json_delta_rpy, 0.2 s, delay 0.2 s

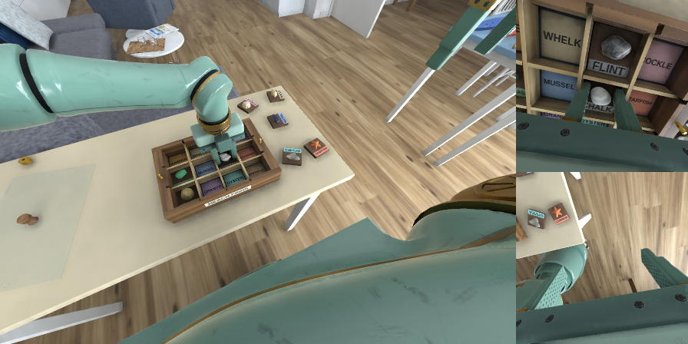R 335 -461 1085, 0 0 -100, 0 -100 0, 110. L 478 -55 834, 0 0 -100, 2 -100 0, 36. Base. Camera 184 -27 1229, 46 -20 -86, -40 -92 0

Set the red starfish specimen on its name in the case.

{"left": {"position": {"x": -0.5, "y": 0.0, "z": 13.1}}}
